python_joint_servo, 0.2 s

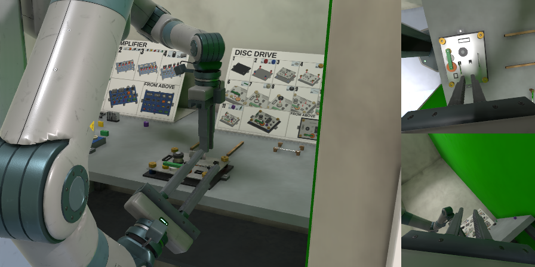R joints -39 37 -36 99 23 74 -148, 221 -216 169, 81 36 46, 59 -43 -69, 30. L joints 56 29 -95 122 53 -88 41, 391 81 83, 0 0 -100, 80 60 0, 18. Torso joints 928. Base. Camera -197 -957 512, 46 83 -31, 88 -48 1
right.servo_j([-0.689, 0.644, -0.630, 1.731, 0.409, 1.293, -2.591])
right.gripper.move(0.030)
left.servo_j([0.974, 0.508, -1.655, 2.129, 0.927, -1.539, 0.722])
left.gripper.move(0.018)
torso.move(0.928)
base.move(0.000, 0.000, 0.000)

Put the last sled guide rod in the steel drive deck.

left.servo_j([1.033, 0.512, -1.608, 1.975, 1.019, -1.483, 0.563])
